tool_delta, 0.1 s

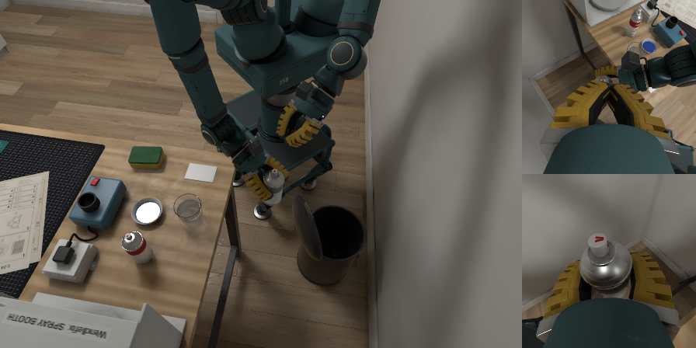R 34 688 438, 69 50 -52, -59 -2 -80, 47. L 61 544 473, -56 70 -44, -61 1 79, 0. Camera 1585, 0 82 57, 100 0 0

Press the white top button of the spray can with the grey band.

R506458524507493493490 L477501449499501500540
